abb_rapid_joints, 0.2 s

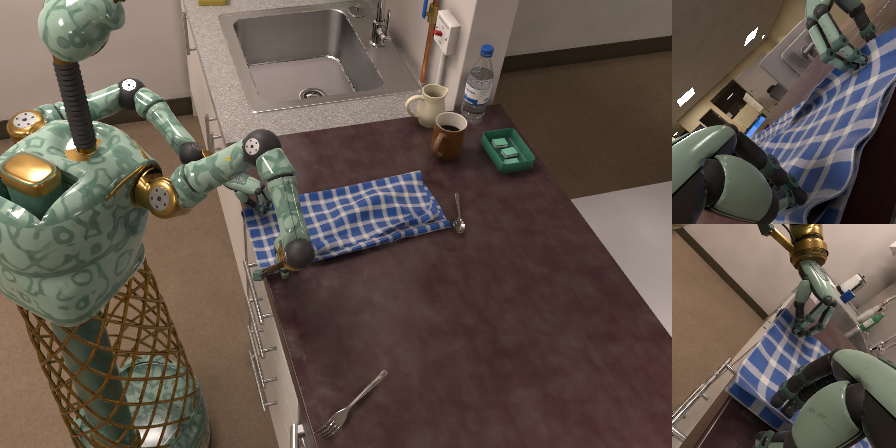R joints 147 39 -99 102 -126 98 6, 127 -419 26, 7 6 -100, 76 64 9, 22, tips 13 22 105, 17 57 105, 3 57 106. L joints 98 -23 78 90 34 35 -103, 254 -287 12, 11 -41 -91, -23 88 -42, 0, tips 11 -42 102, 17 -35 103, 4 -42 105. Torso joints 683. Camera -709 -927 1173, 63 30 -72, 48 -88 5
T_ROB_R: MoveAbsJ [146.9,39.3,-99.3,101.7,-125.6,98.0,6.4], vmax, fine, tool0;
T_ROB_R: g_MoveTo 22.2;
T_ROB_R: Set_thumb [12.7,22.3,104.5];
T_ROB_R: Set_index [17.5,57.0,105.2];
T_ROB_R: Set_middle [3.3,57.1,105.6];
T_ROB_L: MoveAbsJ [98.1,-22.7,77.6,89.5,34.4,35.2,-103.5], vmax, fine, tool0;
T_ROB_L: g_MoveTo 0.0;
T_ROB_L: Set_thumb [10.6,-41.6,101.7];
T_ROB_L: Set_index [17.4,-35.2,102.8];
T_ROB_L: Set_middle [3.7,-41.9,104.7];
Set_torso [683.4];

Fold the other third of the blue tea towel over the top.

T_ROB_R: MoveAbsJ [145.7,35.8,-100.7,100.0,-125.6,99.5,9.8], vmax, fine, tool0;
T_ROB_R: g_MoveTo 45.5;
T_ROB_R: Set_thumb [12.7,10.7,104.5];
T_ROB_R: Set_index [17.5,67.9,105.2];
T_ROB_R: Set_middle [3.3,68.0,105.6];
T_ROB_L: MoveAbsJ [97.9,-22.8,77.5,89.4,34.3,35.1,-103.5], vmax, fine, tool0;
T_ROB_L: Set_thumb [17.7,-68.8,82.7];
T_ROB_L: Set_index [14.2,-16.7,90.4];
T_ROB_L: Set_middle [4.2,-30.2,98.0];
